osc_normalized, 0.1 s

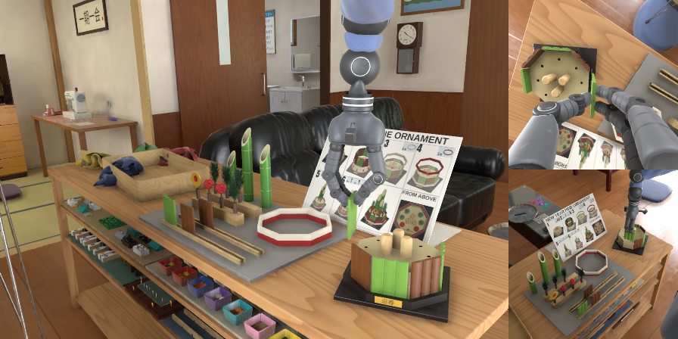R 699 -491 192, -1 3 -100, -37 93 3, 2, tips 0 -12 176, 15 12 178, -15 12 178. Camera -20 -967 476, 66 71 -25, 73 -69 -4

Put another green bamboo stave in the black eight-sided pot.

[0.001, -0.003, -0.077, 0.000, 0.000, 0.000, 1.00, 0.000, 0.000, 0.000, 0.000, 0.000, 0.000, 0.000, 0.000, 0.000]
